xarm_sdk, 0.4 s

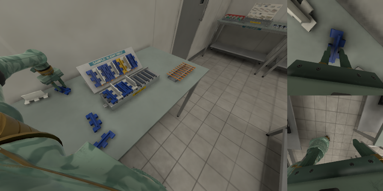R 383 -457 1100, 1 0 -100, 0 -100 0, 110. L 332 750 883, 1 0 -100, 100 6 1, 28. Base. Head 26 49. Camera 149 34 1339, 59 29 -75, 44 -90 0
right.set_servo_cartesian([382.6, -457.4, 1100.2, -179.9, -0.3, 0.0])
right.set_gripper_position(850)
left.set_servo_cartesian([332.2, 750.0, 883.5, 179.3, 0.2, 93.5])
left.set_gripper_position(216)
base.move(0.0, 0.0, 0.0)
head.move(25.9, 48.6)

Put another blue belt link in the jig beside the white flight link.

right.set_servo_cartesian([382.7, -457.6, 1100.1, -179.9, -0.3, -0.1])
left.set_servo_cartesian([332.5, 750.1, 878.1, 179.3, 0.1, 93.5])
base.move(0.1, 0.2, 0.0)
